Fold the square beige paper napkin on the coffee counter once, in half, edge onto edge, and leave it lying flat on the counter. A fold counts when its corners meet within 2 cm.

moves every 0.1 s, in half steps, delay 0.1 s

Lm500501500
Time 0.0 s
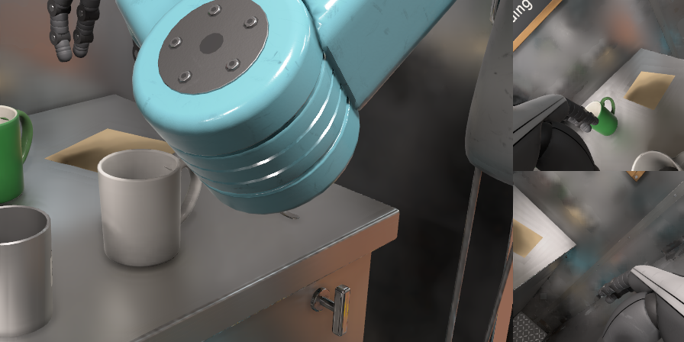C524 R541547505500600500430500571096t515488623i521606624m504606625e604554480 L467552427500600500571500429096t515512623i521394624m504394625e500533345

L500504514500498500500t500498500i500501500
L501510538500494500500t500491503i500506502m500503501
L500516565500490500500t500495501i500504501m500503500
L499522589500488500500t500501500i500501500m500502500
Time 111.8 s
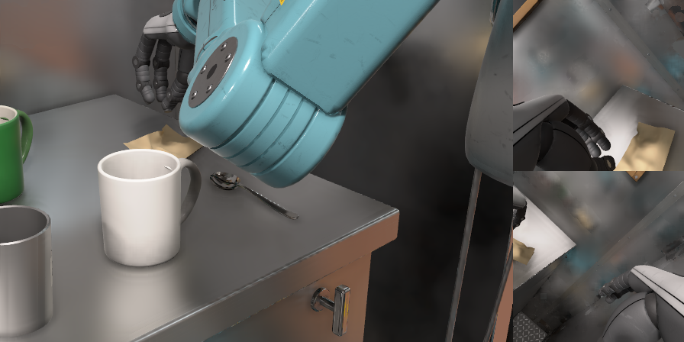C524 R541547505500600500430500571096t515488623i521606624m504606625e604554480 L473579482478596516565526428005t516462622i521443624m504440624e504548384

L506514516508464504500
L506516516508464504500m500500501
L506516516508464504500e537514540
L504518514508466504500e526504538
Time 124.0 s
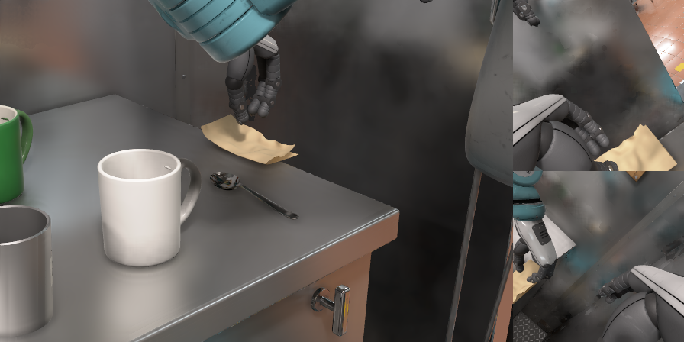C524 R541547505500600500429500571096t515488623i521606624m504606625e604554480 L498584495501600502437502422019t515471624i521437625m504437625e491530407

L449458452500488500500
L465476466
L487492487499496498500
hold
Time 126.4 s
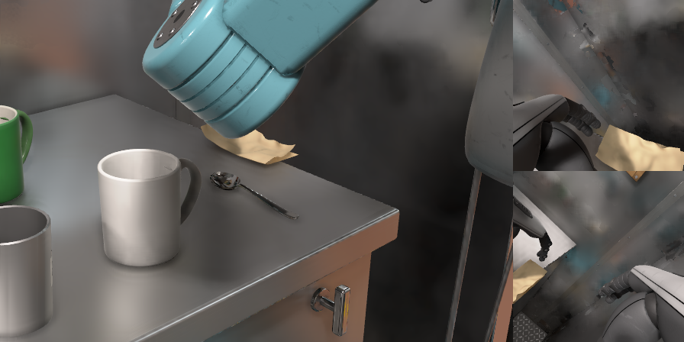C524 R541547505500600500430500571096t515488623i521606624m504606625e604554480 L493582491514598511531507405087t515504624i521402625m504402625e497542390

L505508504500466493500
L505508504501466494500e523518506
L505508504501466494500
L505506504501470494500
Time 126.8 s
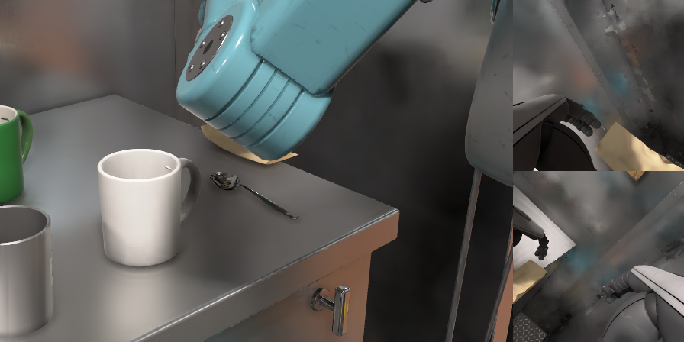C524 R541547505500600500430500571096t515488623i521606624m504606625e604554480 L494583492516598516554505416087t515504624i521402625m504402625e502546392

L502508503501474494500
L501518502
L503530501
L503530501501500502500
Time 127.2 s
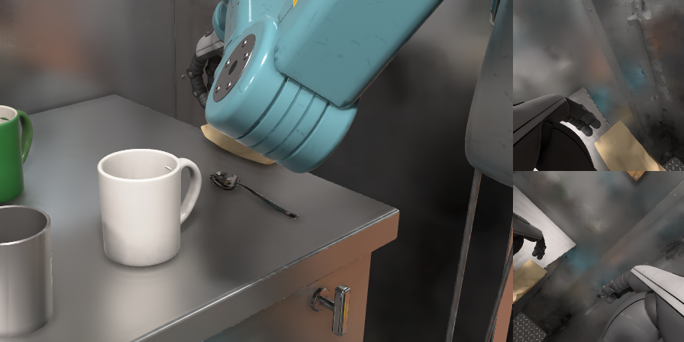C524 R541547505500600500430500571096t515488623i521606624m504606625e603554480 L494586493516597519566503425087t515504624i521402625m504402625e506549393

L503524501502500503500
L502514499
hold
hold
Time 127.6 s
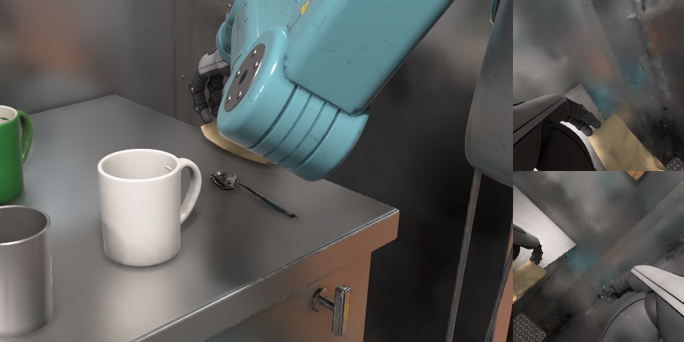C524 R541547505500600500429500571096t515488623i521606624m504606625e603554480 L495590493515597520566505425087t515504624i521402625m504402625e508550392

hold
L501510502
L501522502
L501526502
L500522500499500498500
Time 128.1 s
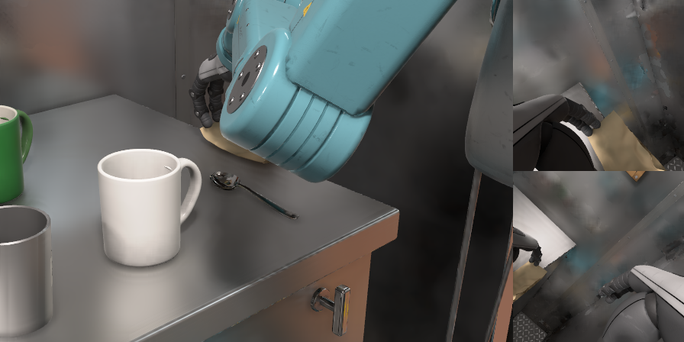C524 R541547505500600500430500571096t515488623i521606624m504606625e603554480 L495593493515597520566505425087t515504624i521402625m504402625e509550392

L500518500
L500514500499500498500
L500510500
L498506501
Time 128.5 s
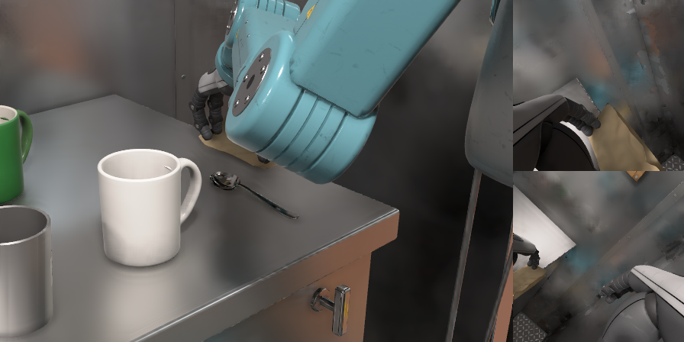C524 R541547505500600500429500571096t515488623i521606624m504606625e603554480 L495597493516597519566504425087t515504624i521402625m504402625e509550393

L497504499
L496502498
L491502494
L486500490
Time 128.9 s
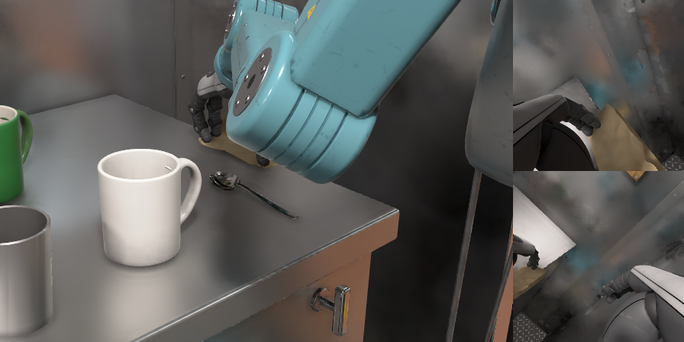C524 R541547505500600500429500571096t515488623i521606624m504606625e604554480 L494597493516597519566504425087t515504624i521402625m504402625e509550392

L481500486
L478500486
L476500485
L476500485
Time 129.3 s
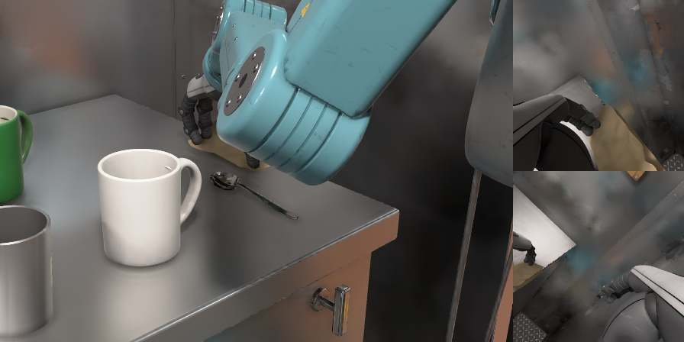C524 R541547505500600500430500571096t515488623i521606624m504606625e604554480 L490597490516597519566504425087t515504624i521402625m504402625e507549390

L479502487
L484502491
L492502496
Lt499500500
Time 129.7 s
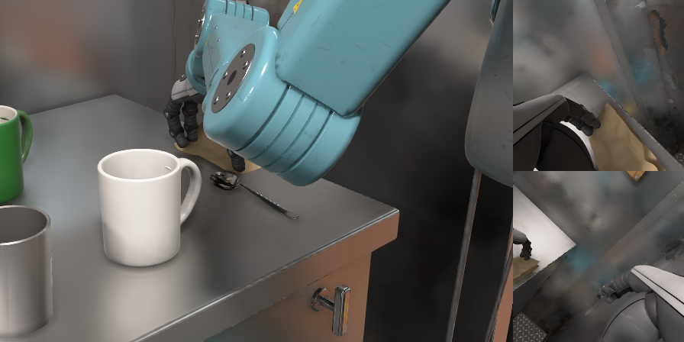C524 R541547505500600500429500571096t515488623i521606624m504606625e604554480 L486597488516597519566504425087t515504624i521402625m504402625e505549388

L499502498
hold
L500500500
L500492500
L500482500
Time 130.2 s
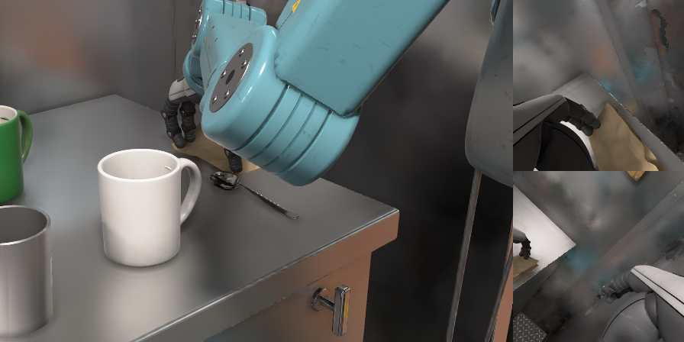C524 R541547505500600500429500571096t515488623i521606624m504606625e603554480 L486597488516597519566503425087t515504624i521402625m504402625e505548388

L500466500
L497454499
L494444494e478484496
L489442491e473480492
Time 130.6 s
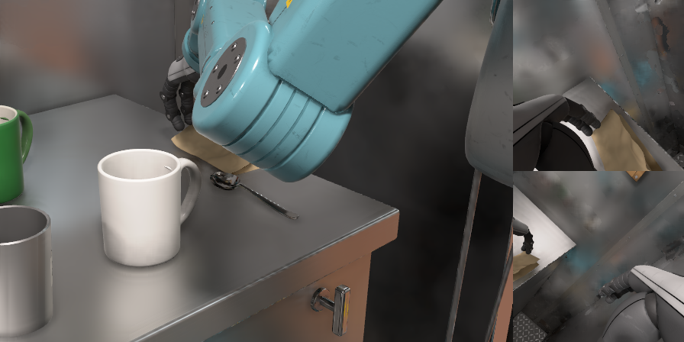C524 R541547505500600500429500571096t515488623i521606624m504606625e603554480 L486588487516597519566504425087t515504624i521402625m504402625e502547387

L484446484
L481456482
L487474487
hold
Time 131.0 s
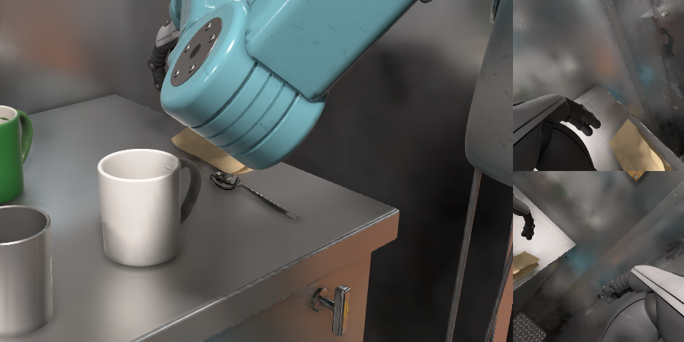C524 R541547505500600500429500571096t515488623i521606624m504606625e604554480 L482579484516597519566504425087t515504624i521402625m504402625e498543384

hold
hold
L501502502501508502500t500495500i500507500m500506500
L502504503502520503500t500489500i500513500m500511500
L505506504506530506500t500489500i500513500m500512500
